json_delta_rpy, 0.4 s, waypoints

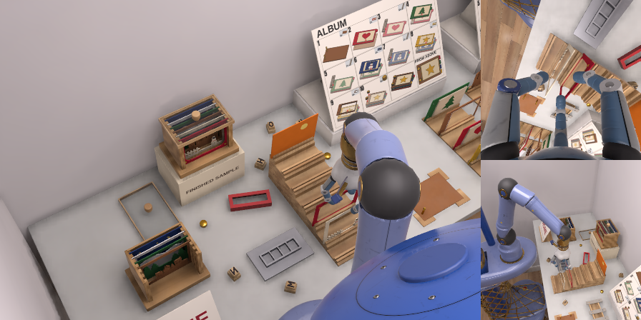R 326 -237 183, -3 1 -100, 99 -14 -3, 46, tips 0 -31 147, 27 15 147, -27 16 147. Base. Camera -142 461 1424, 47 -37 -80, -63 -78 0

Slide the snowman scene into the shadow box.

{"arm": {"position": {"x": -4.6, "y": -13.8, "z": -58.1}, "rotation": {"roll": -0.4, "pitch": 0.2, "yaw": 0.0}, "thumb": {"thumb_x": 0.0, "thumb_y": -0.1, "thumb_z": 0.0}, "index": {"index_x": 0.1, "index_y": 0.0, "index_z": -0.1}, "middle": {"middle_x": 0.0, "middle_y": 0.1, "middle_z": -0.1}}}
